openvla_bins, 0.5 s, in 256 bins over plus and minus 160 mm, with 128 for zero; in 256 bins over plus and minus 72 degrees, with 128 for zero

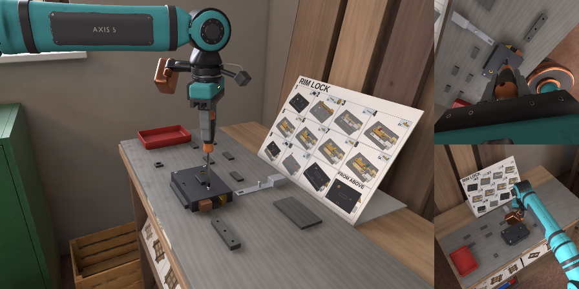R -19 -30 728, 1 91 41, -27 40 -88, 33. Camera 478, 0 -91 -41

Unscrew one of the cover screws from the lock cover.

129 127 129 128 110 120 54
